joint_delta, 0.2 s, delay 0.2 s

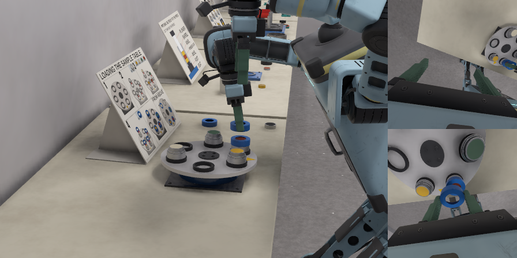R joints 126 9 -84 104 109 -94 99, 361 32 149, -18 0 -98, -5 -100 1, 53. L joints 26 130 25 95 133 -104 20, 387 418 384, 0 0 -100, 0 -100 0, 110. Torso joints 386. Base. Camera 469 1754 688, 1 -95 -31, -100 -2 2

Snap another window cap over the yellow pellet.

R482378478362466529525490 L497499499504499504502500 T502 B500500500
